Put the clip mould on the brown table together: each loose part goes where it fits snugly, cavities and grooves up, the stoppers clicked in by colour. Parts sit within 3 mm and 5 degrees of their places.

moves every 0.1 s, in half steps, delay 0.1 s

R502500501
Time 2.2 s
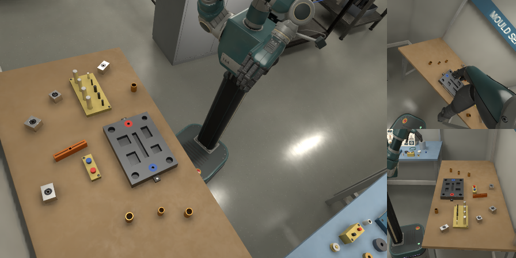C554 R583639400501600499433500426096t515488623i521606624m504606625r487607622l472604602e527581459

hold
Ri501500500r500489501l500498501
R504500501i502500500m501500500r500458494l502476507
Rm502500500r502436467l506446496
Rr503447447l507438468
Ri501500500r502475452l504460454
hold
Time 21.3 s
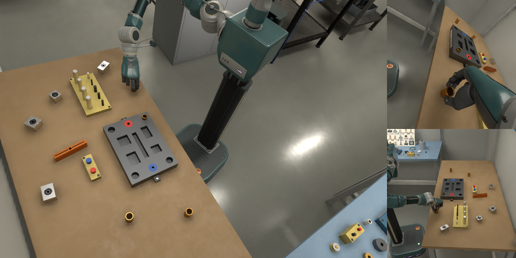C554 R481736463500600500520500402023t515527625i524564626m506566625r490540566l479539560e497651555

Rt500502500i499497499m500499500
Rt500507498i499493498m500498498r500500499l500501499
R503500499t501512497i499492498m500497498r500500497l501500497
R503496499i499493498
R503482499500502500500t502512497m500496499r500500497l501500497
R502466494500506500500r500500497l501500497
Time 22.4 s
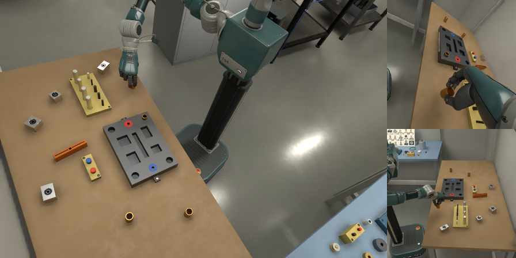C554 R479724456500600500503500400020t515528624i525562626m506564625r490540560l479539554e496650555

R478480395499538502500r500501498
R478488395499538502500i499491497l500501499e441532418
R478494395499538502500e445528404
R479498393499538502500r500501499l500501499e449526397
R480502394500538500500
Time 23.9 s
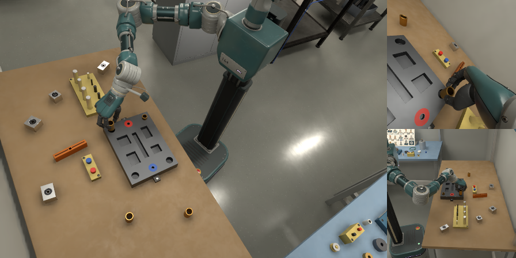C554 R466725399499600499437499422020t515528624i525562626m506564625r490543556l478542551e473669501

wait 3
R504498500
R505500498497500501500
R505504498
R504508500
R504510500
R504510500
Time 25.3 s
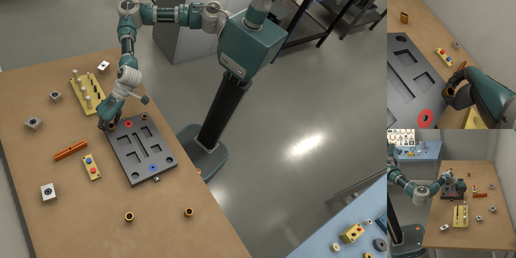C554 R466729399499600498437498422020t515528624i525562626m506564625r490543556l478542551e473671501

R503510499
R503510499
R504510500
R504508501
R502506501e499494497
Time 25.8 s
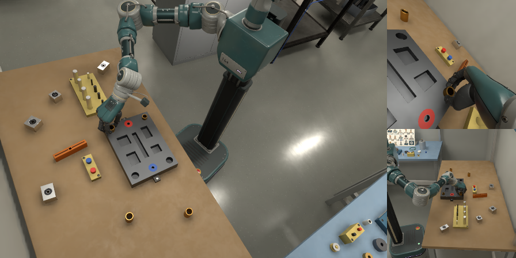C554 R466732398499600498437498422020t515528624i525562626m506564625r490543556l478542551e474673501

R502502501e499494497
hold
Rt503514496m500494497r500501500
hold
hold
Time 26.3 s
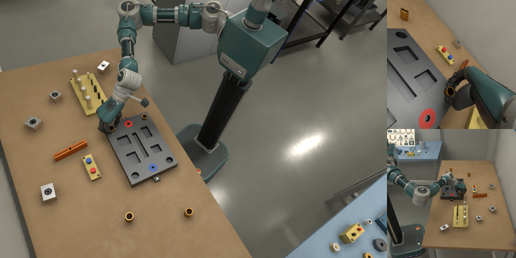C554 R466733398499600498437498422019t515528624i525562626m506564625r490543556l478542551e474672501

Rt501507499i499496499m500497499
R503494499t499500500i500499500m500500501r500499500
R503490499t499499500i500501500m500501501
R502486501t499499500i500502500m500502500
R502476501t500499500i500503500m500503500
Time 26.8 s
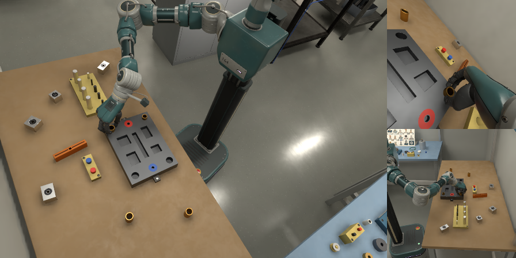C554 R466732398499600498437498422023t515526625i525563626m506565626r490542556l478542550e473672501

R499464502t500502500i500499500m500500499
R486452510t500496500i500507500m500504500r500499502l500499502
R468448522t500491500i499512500m500509500r500499504l501498505
R443454536500498500500t500490499i499513499m500511500l500499504
R425464546t500493500r500499506l501498504
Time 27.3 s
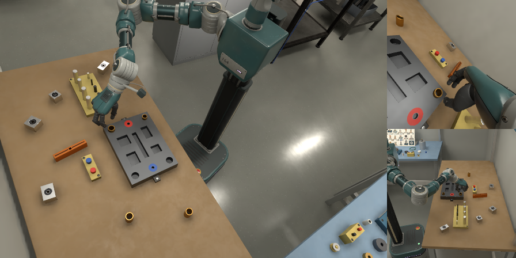C554 R461721401499600498437498422036t515521625i525572626m506572625r490541559l478540553e473668504

R414476553l501499505
R411484554502498501500t500499500r500499505
R411492554r500500502e505482532
R411494554r500500502
R410498556500500500500
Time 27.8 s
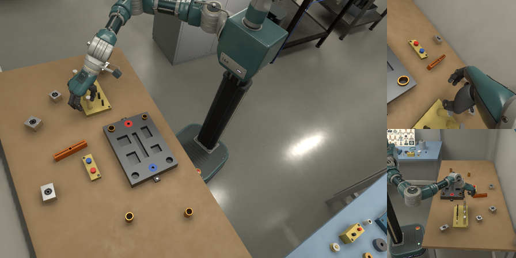C554 R435716417499600499439499421046t515516624i524577625m506578625r490540565l479539559e474662516

R410504556
R408508555500500500500
R412514552500498500500
R417524550
R427534545502500501500
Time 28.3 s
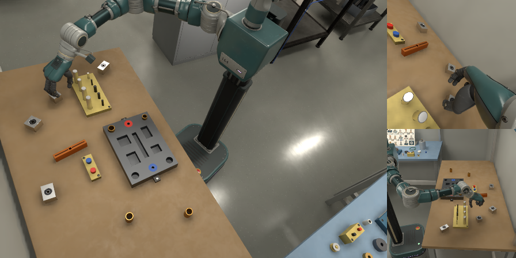C554 R413719430500600499439499420046t515516624i524577625m506578625r490540566l479539559e475663517

R447544533502500501500
R469548520
R488540510
R500526504e499506491
R504510501
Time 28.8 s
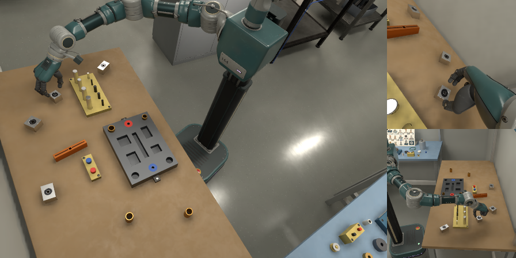C554 R402730436500600500440500420046t515516624i524577625m506578625r490540566l479539559e474668513

R504502500
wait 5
R504496500
hold
R504496501
hold
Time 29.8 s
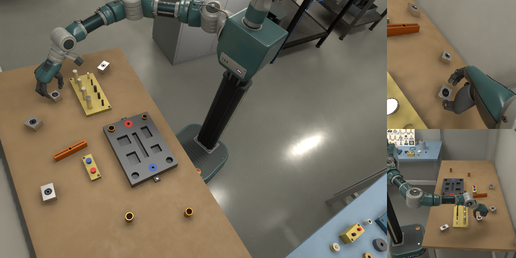C554 R402731436500600500440500420046t515516624i524577625m506578625r490540566l479539559e474667512

hold
R504506500
R506516500
R506524500
R504524500t500503500i500498500m500497500
R504518500t500505500i500495500m500495500
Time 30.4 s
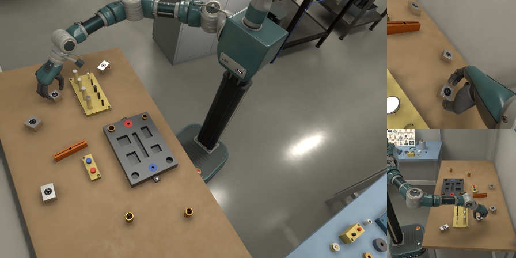C554 R403735436500600500440500420046t515516624i524577625m506578625r490540566l479539559e475669512

R504508500
R504502500t500504500i500495500m500495500
Rt500504500i500496500m500495500
Ri500498500m500495500
Rt500504500i500501500m500501500
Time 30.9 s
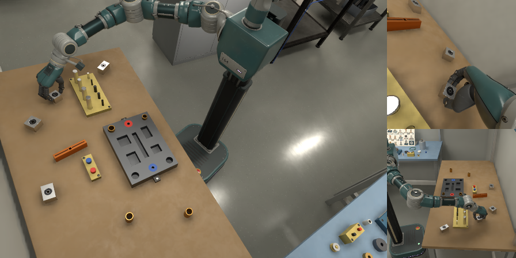C554 R403737436500600500440500420035t515522624i524571625m506572625r490540566l479539559e475670511

Rt501509498i499496499m500496498r500500499
Rt502519495i498490498m500490497r500500497l500500498
Rt502527491i498485496m499485494l501500497
Rm499485495r500500497
R504494501t502527492i499485497m499485495r500500497l501501497
R504480501
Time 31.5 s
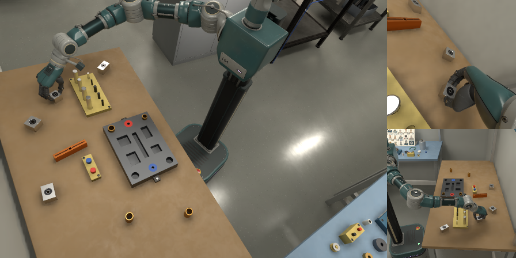C554 R403737436500600500440500420030t515525624i523570625m506570625r490540562l479539557e475670511

R507460498500502500500t502527491r500500497l500500498
R516434491500504500500i498487496r500501497l500500498
R531414486500506500500
R552412477500508500500r500501497l500501498
R573422466500508500500
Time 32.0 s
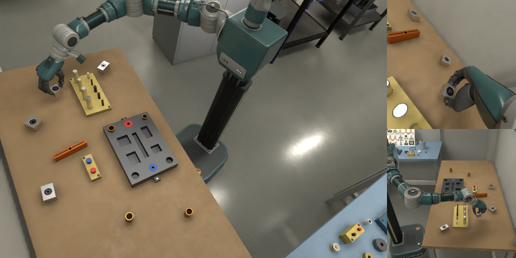C554 R407723434500600500437500422030t515524624i523569625m506570625r490541558l479540553e475665515

R590442455500508500500
R598458452500510500500r500501499l500501499e501482509
R602474451500510500500
R602482451500508500500
R605492450500508500500r499501499l500501499
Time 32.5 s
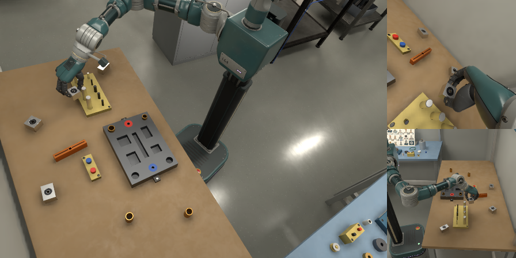C554 R430712423499600500431499428030t515524624i523569625m506570625r490542556l478541551e475660519

R605496450501508498500
R605498448501508498500
R605496450500510500500e490504453
R605498450500510500500e489502449
R605496450500508500500
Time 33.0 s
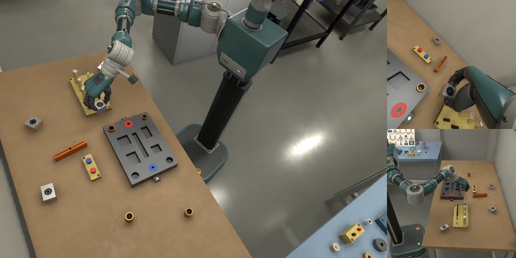C554 R457711409499600500425499434030t515524624i523569625m506570625r490543556l478542551e473662511

R605498450500508500500
R603498449500508500500
R603500449500508500500
R605500450500508500500e506510406
R605504450501510498500e512510400
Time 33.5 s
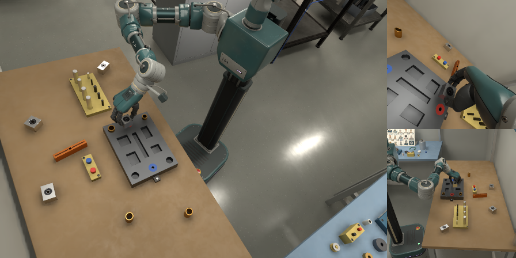C554 R484712396499600499420499440030t515524624i523569625m506570625r490543556l478542551e472665491

R602510451500510500500e521518399
R600520452502508501500e530526400
R592530456502508501500e532526410
R570540467500506500500e529526434
R546544479500506500500
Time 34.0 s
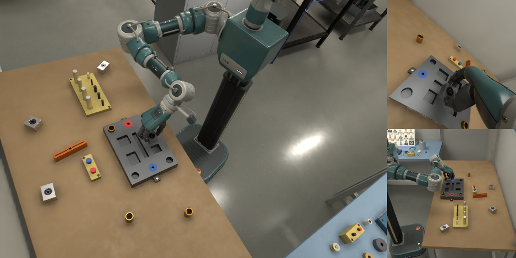C554 R509717383499600500415499447030t515524624i523569625m506570625r490543556l478542551e478670464

R523540491
R510528497
R504514500
hold
hold
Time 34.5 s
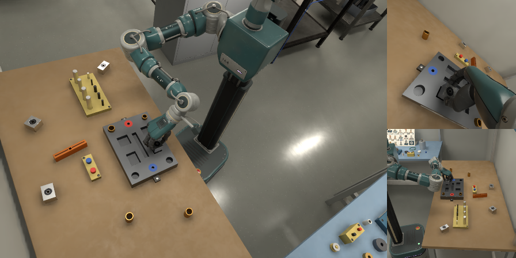C554 R513726381499600500414500449030t515524624i523569625m506570625r490543556l478542551e482676459

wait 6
R502498501
hold
hold
R502498501
hold
hold
R503502499498500499500
R503504499496500499500t501527491m500486495
R504508501
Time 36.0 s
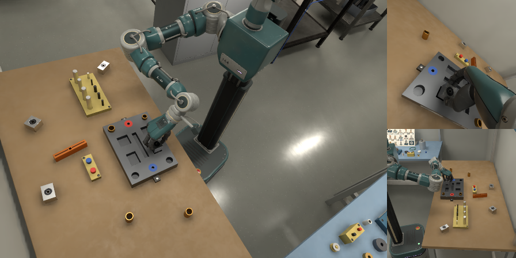C554 R513726381500600499414499449030t515524624i523569625m506570625r490543556l478542551e482676460

R504508501
R504508501
R503508499
R504510501
R502512501
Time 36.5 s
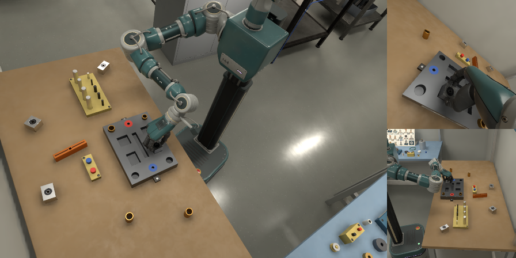C554 R513728381500600498414499448030t514524624i523569625m506570625r490543556l478542551e482677460

R502496501
hold
hold
hold
hold
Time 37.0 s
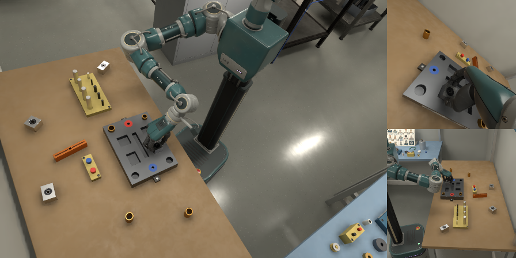C554 R513728381500600498414499448030t514524624i523569625m506570625r490543556l478542551e482678460

hold
R502490501
R502482501
R502484501t503528491i499488497
R504492501
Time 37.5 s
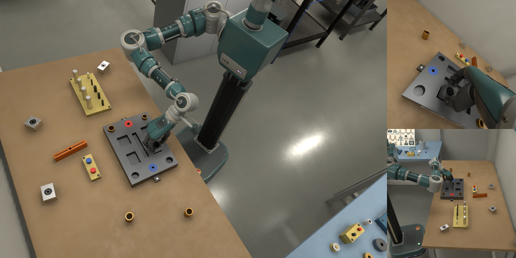C554 R513726381500600498414499449030t513524624i523569625m506570625r490543556l478542551e482677460

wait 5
R504498500
R504500500500504500500t504528491
R504504500
R504506500
R503508499
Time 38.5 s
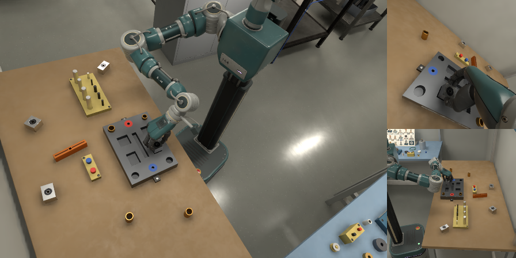C554 R513727381500600498413499450030t514524624i524569625m506570625r490543556l478542551e482677460

R503508499
R502508501
R502510501
R503514499
R503508499
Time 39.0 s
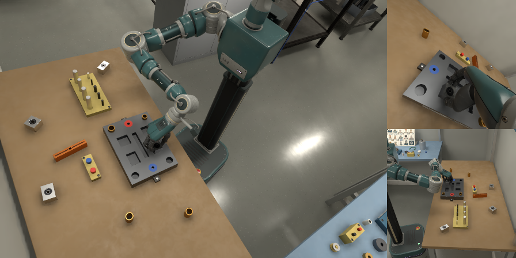C554 R513730381500600498413499450030t514524624i524569625m506570625r490543556l478542551e483679460

R502508501
R502508501
R503508499
R503504499
hold
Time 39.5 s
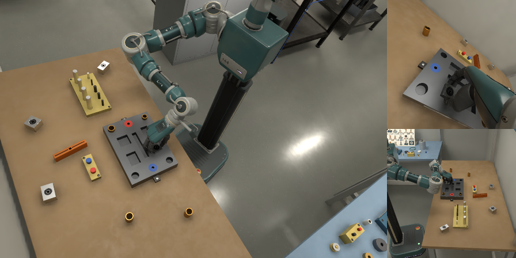C554 R513733381500600499413500450030t514524624i524569625m506570625r490543556l478542551e483680460

hold
Rt503521494i499490498m499489497
R502496501t501507498i500497499m500496499
R502490501t500499500i500501500m500501500
R503486499t500499500i500501500m500501500
R501474498t500499500i500502500m500502500
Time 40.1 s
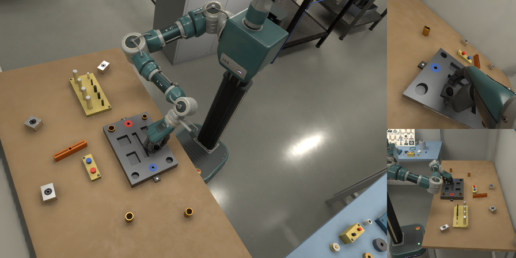C554 R513732381500600498413499450033t515522624i524570625m506571626r490543556l478542551e483680460

R494466498t500501500i499500500m500500499e491476501
R473466487500498500500i500499500r500499502l500499502
R446470473500494500500i500499500m500499500r500499503l500499503
R422478462502492501500r500498507l500499503
R406484454500490500500t500501500r500500505l501498505e489478511
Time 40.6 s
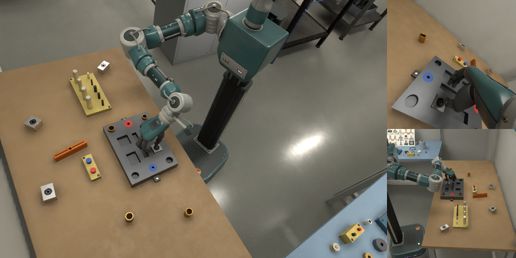C554 R502724376500600499415499447033t514522624i524570625m506571625r490541559l478541553e481674462

R401492450500490500500r500499503l501499503e491478507
R399496451499490502500r500500502e496482500
R399500451499490502500r500500502l500500502
R400502449500490500500r500500502
R403506450499490502500r500500502
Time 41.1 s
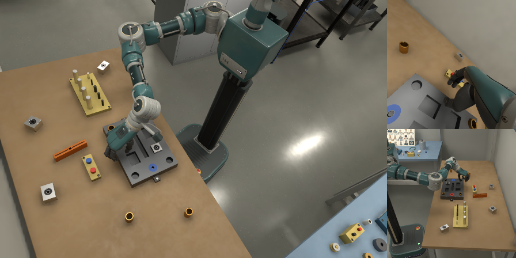C554 R478723364501600500420500440032t515523624i524570625m506570625r490541563l478540557e480670462

R408512454499490502500r500500502l501500501
R424520463499492502500l501500501
R444528472497494501500r500500501e516506470
R473530486l500499501
R491526495
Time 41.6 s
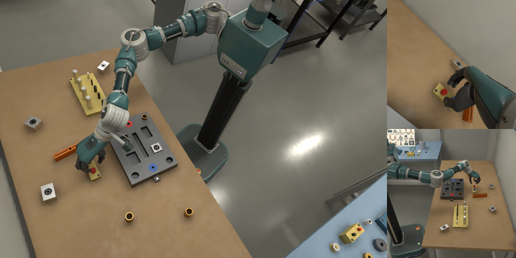C554 R457729354501600500424500435032t515523624i524570625m506570625r490541566l479540559e484671454

R503516499
R504506500
hold
hold
hold
R504508501
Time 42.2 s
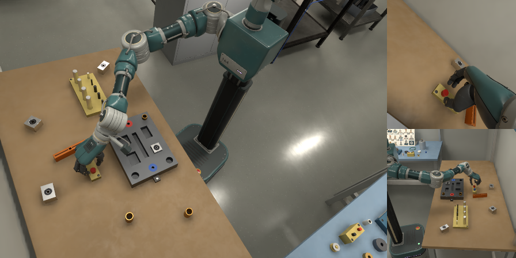C554 R457731354500600499424500435032t515523624i524570625m506570625r490541566l478539559e484672453

R504516500502500501500
R504526500
R504528500t500503500i500498500m500497500
R504520501t500505500i500495500m500495500
R504508501m500495500
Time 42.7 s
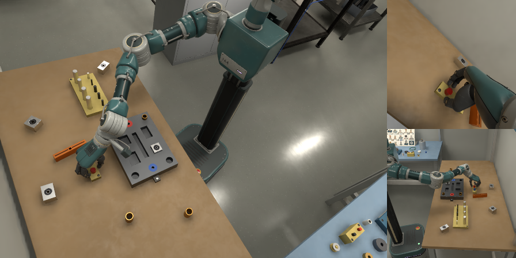C554 R457737354500600500424500435030t515524624i524569625m506569625r490541566l478539559e485674452

R504502501t500505500i500495500m500495500
Rt500504500i500495500m500495500
Rt500504500i500495500m500495500
Rt500504500i500495500m500495500
Rt500504500i500495500m500494500
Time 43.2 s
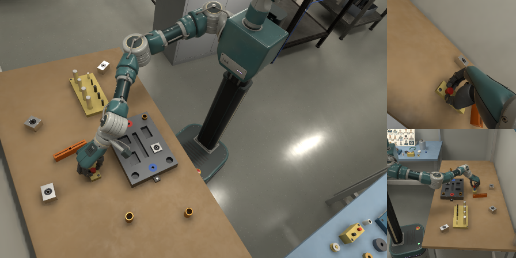C554 R457737354500600500424500434015t515531625i524561625m506561626r490541566l478539559e486675453

Rt500499500i500497500m500500499
Rt501509498i499497499m500496498r500500499l501500499
Rt502517494i498494497m499493496r500500497l501501498
Rt502523491i498491496m499490495l501501497
Rt502521492r500500497
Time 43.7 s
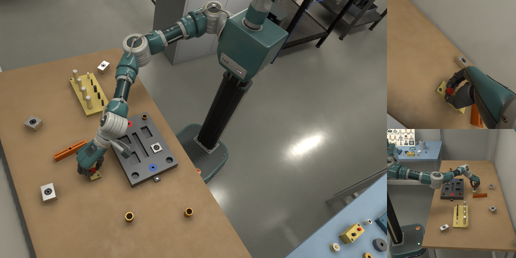C554 R457737354500600500424500434012t515533624i523560625m506560625r490541564l479539558e486675453

R502494501i498489496m500489495r500500497l501500498
R502486501m500489496l500500498
R502476501r500500497l500500498
R504464501
R506456507t501520493r500501497l500501498
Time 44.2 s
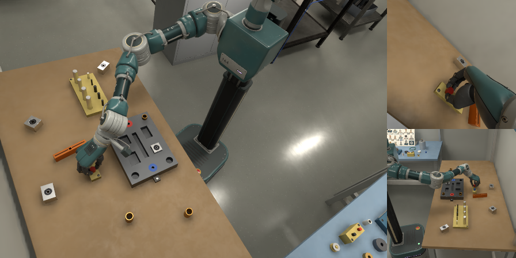C554 R457734354500600500424500435011t516533624i523560625m506560625r490541560l479540555e485674453

R510452514
R517458534e478482536
R531466559r500501498l500501498e468482561
R540474581499500502500e465488581
R544482592e469494587
